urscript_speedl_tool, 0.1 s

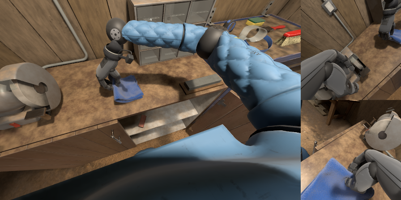R -167 360 309, 12 99 6, -90 13 -41, 11, tips 17 35 122, 25 61 124, 6 63 124, -14 59 121. L -410 148 78, 1 100 -7, 16 -7 -99, 34, tips 16 -22 123, 26 -72 125, 6 -72 124, -15 -73 121. Camera 1284, 0 84 53, 100 0 0

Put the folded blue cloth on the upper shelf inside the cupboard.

speedl(in_tool([0.072, -0.133, -0.139, -0.13, 0.03, -0.01]), a=5) # right
rq_move(255) # right
set_thumb([0.000, 0.000, 0.000]) # right
set_index([0.000, -0.011, 0.000]) # right
set_middle([0.000, 0.000, 0.000]) # right
set_ring([0.000, 0.000, 0.000]) # right
speedl(in_tool([0.000, 0.000, 0.000, 0.00, 0.00, 0.00]), a=5) # left
rq_move(164) # left
set_thumb([0.000, 0.000, 0.000]) # left
set_index([0.000, 0.000, 0.000]) # left
set_middle([0.000, 0.000, 0.000]) # left
set_ring([0.000, 0.000, 0.000]) # left
